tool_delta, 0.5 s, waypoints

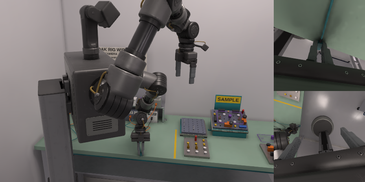R 213 324 1106, 0 100 0, 34 0 -94, 110. L 23 867 1337, 2 95 -31, 100 0 5, 12. Base. Camera 883, 0 33 94, 100 0 0

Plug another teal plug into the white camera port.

R500500500 L493500446508499523488 B500500500
